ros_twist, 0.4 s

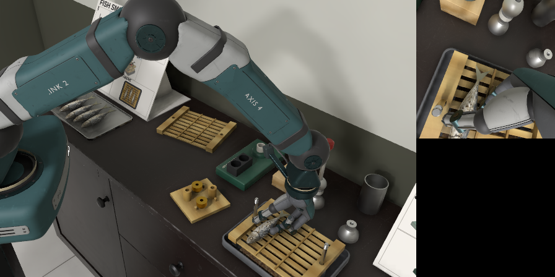R 580 -55 894, -58 -14 -80, 78 19 -60, 10, tips 53 16 122, 20 41 117, 5 40 64. Base. Camera 343 -625 1597, 12 79 -60, 99 -15 1

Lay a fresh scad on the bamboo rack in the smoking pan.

twist: {linear: {x: 0.003, y: -0.008, z: 0.115}, angular: {x: 0.00, y: 0.00, z: 0.00}}
gripper: {position: 0.007}
thumb: {thumb_x: -0.007, thumb_y: 0.014, thumb_z: 0.000}
index: {index_x: 0.000, index_y: 0.000, index_z: 0.000}
middle: {middle_x: 0.000, middle_y: 0.000, middle_z: 0.000}
cmd_vel: {linear: {x: 0.000, y: 0.000}, angular: {z: 0.000}}
